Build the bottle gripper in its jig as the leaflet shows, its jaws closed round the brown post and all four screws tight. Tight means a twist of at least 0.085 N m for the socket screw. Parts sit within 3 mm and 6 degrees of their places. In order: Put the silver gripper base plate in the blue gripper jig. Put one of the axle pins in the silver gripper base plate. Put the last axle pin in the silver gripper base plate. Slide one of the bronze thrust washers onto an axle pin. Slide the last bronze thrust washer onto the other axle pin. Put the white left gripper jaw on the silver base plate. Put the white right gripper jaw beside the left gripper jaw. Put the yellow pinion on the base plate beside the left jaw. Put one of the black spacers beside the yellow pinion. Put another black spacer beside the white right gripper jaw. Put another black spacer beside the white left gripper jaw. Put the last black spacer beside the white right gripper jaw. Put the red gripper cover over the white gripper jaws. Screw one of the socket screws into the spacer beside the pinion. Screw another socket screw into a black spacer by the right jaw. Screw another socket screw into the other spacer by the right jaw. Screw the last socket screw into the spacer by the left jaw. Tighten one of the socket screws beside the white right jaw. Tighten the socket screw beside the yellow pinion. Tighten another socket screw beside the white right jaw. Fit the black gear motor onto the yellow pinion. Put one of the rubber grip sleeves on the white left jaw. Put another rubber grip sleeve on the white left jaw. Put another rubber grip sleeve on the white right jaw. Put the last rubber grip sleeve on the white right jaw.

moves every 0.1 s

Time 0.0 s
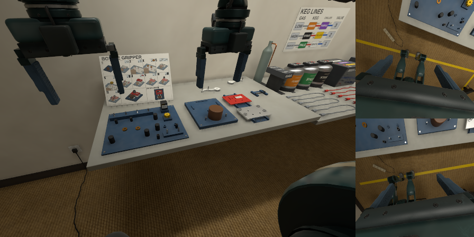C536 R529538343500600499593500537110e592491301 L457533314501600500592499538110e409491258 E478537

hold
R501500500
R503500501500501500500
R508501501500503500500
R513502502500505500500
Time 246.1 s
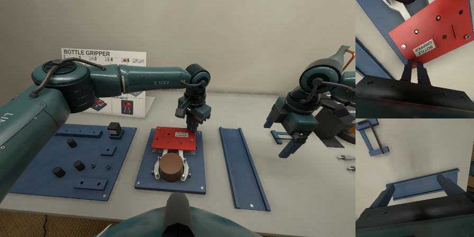C542 R580588322499600498489498401110e630536267 L515599344500600500423500564015e448533312 E500542

L500500500500440500500
L500500500500440500500
L500500500500439500500
L500500500500439500500
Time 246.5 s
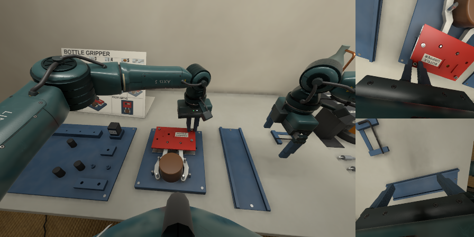C542 R580588322499600498489498401110e630536267 L515599344500600500400500491015e448531311 E500542

L500500500500440500500
L500500500500439500500e502493499
L500500500500440500500
L500500500500440500500
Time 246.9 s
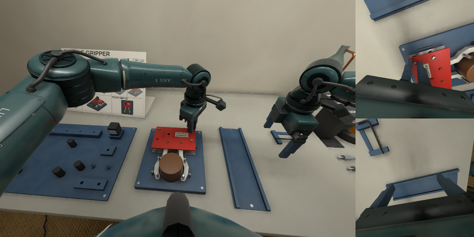C542 R580588322499600498489498401110e630536267 L515599344500600500454500411015e449529311 E500542

L501500499500440499500
L500500500500444500485
L500500500500465500500
L500500500500486500500
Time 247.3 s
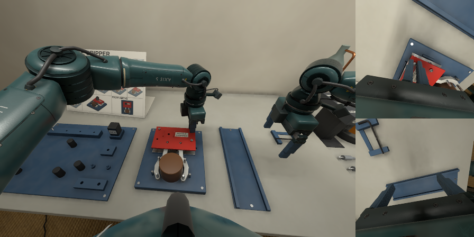C542 R580588322499600498489498401110e630536267 L515599344500600500517500401009e450527311 E500542

hold
L500500500500504500500
L500500500500526500500
L500500500500548500500
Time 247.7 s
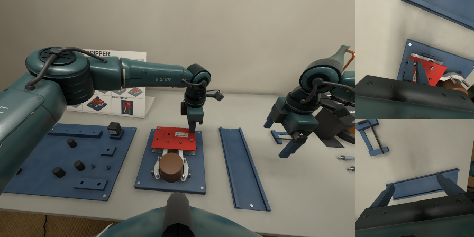C542 R580588322499600498489498401110e630536267 L515599344500600500492500400009e449528311 E500542

L500500500500558500500
L500500500500560500500
L500500500500560500500
L500500500500560500500
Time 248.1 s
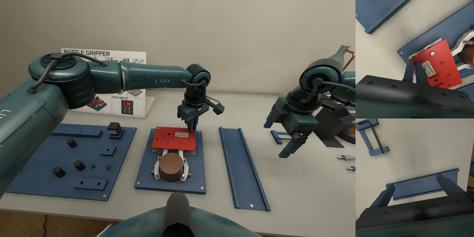C542 R580588322499600498489498401110e630536267 L515599344500600500418500443009e449530311 E500542

L500500500500560500500
L500500501500561500500
L500500501500561500500
L500500501500560500500
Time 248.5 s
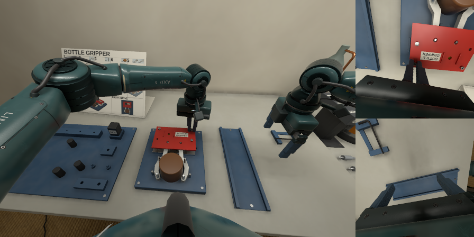C542 R580588322499600498489498401110e630536267 L515599344500600499404500528009e448532312 E500542

L500500500500560500500
L500500500501561500500
L501500500500561500500
L501500500500560500500
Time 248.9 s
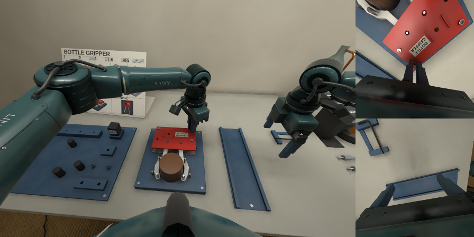C542 R580588322499600498489498401110e630536267 L515599344500600500463500593009e448534312 E500542

L501500500500560500500
L500500500500560500500
L500500500500561500500
L500500500500561500500
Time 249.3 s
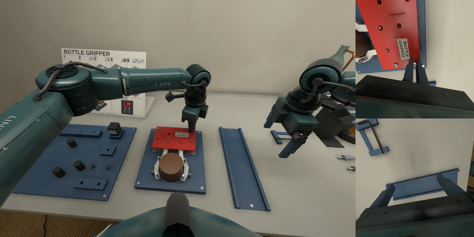C542 R580588322499600498489498401110e630536267 L515599344500600500549500587009e448535312 E500542

L500500500500561500500
L500500500500560500500
L500500500500560500500
L500500500500560500500
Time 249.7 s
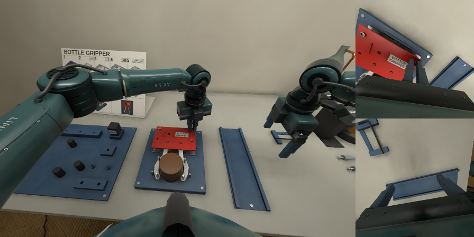C542 R580588322499600498489498401110e630536267 L515599344500600500599500516009e448536312 E500542

L499500500500560500500
L499500500500560500500
L499500500500560500500
L500500500500557500500
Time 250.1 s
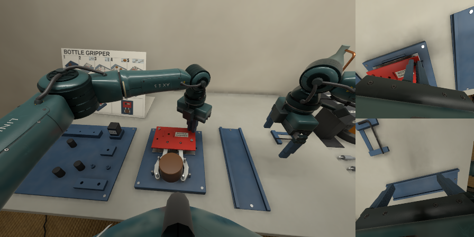C542 R580588322499600498489498401110e630536267 L515599344500600500581500441009e447537312 E500542

L500500500500535500500
L500500500500513500500
hold
hold
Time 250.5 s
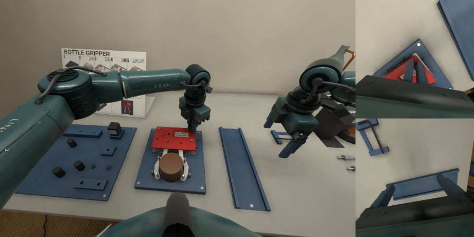C542 R580588322499600498489498401110e630536267 L515599344500600500559500419009e447538312 E500542

L500500500500500500510
L500500500500500500506
hold
hold
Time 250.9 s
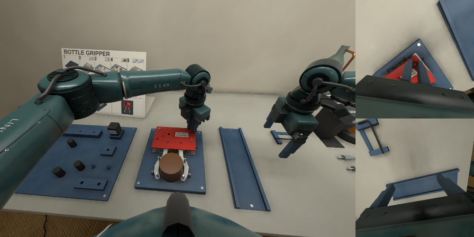C542 R580588322499600498489498401110e630536267 L515599344500600500559500419015e447538312 E500542

L500500500500496500500
L500500500500475500500
L500500500500453500500e501496500
L500500500500442500500
